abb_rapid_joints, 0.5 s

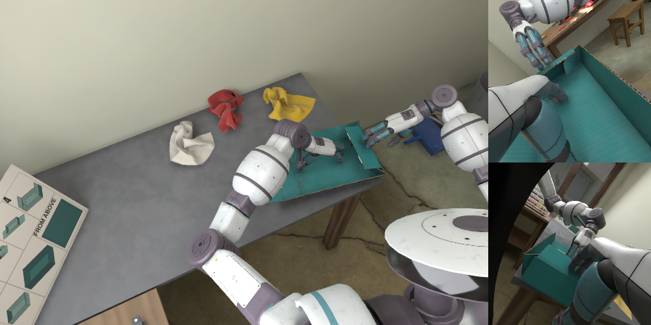R joints 54 40 -10 85 102 -92 -75, 680 -305 807, 1 40 -91, 2 91 40, 94, tips 21 1 153, 30 115 154, 5 116 154. L joints 78 23 -58 90 75 -71 -40, 693 -82 756, 1 -1 -100, 2 100 -1, 119, tips 20 19 148, 30 -135 150, 5 -140 149. Torso joints 402. Base. Camera 47 354 2007, 51 -12 -85, -29 -96 -4
T_ROB_R: MoveAbsJ [54.1,39.8,-9.9,85.3,102.1,-91.8,-74.8], vmax, fine, tool0;
T_ROB_R: g_MoveTo 93.8;
T_ROB_R: Set_thumb [20.9,1.3,153.1];
T_ROB_R: Set_index [29.9,115.2,154.3];
T_ROB_R: Set_middle [5.3,115.8,154.3];
T_ROB_L: MoveAbsJ [78.0,22.6,-57.7,90.4,74.5,-70.9,-40.4], vmax, fine, tool0;
T_ROB_L: g_MoveTo 119.0;
T_ROB_L: Set_thumb [20.5,19.5,148.2];
T_ROB_L: Set_index [29.8,-135.4,150.2];
T_ROB_L: Set_middle [5.4,-139.5,148.9];
Set_torso [402.4];
Set_base [0.0,0.0,0.0];

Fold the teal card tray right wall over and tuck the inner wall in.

T_ROB_R: MoveAbsJ [54.3,39.9,-10.4,85.0,101.4,-91.8,-74.6], vmax, fine, tool0;
T_ROB_R: g_MoveTo 78.0;
T_ROB_R: Set_thumb [21.0,1.5,153.2];
T_ROB_R: Set_index [29.7,115.7,154.3];
T_ROB_R: Set_middle [5.9,106.0,154.4];
T_ROB_L: MoveAbsJ [78.1,22.4,-58.1,89.7,74.5,-71.6,-40.5], vmax, fine, tool0;
T_ROB_L: Set_thumb [21.4,17.9,148.5];
T_ROB_L: Set_index [29.8,-134.5,150.1];
T_ROB_L: Set_middle [6.0,-136.0,150.4];
Set_base [0.0,-0.1,0.0];
